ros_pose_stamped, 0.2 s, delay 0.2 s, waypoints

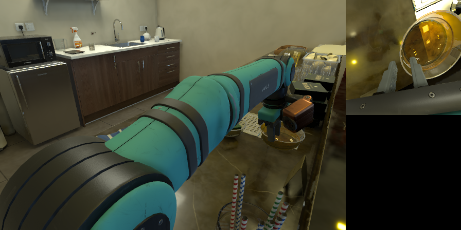R 946 -44 70, 24 -12 -96, 96 -14 26, 26. Camera 286 -139 424, 71 55 -44, 61 -79 0
pose: {position: {x: 0.9459, y: -0.0444, z: 0.0703}, orientation: {x: 0.755, y: 0.642, z: 0.051, w: 0.126}}
gripper: {position: 0.0260}

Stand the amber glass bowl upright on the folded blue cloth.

pose: {position: {x: 0.9509, y: -0.0475, z: 0.0475}, orientation: {x: 0.755, y: 0.642, z: 0.054, w: 0.124}}
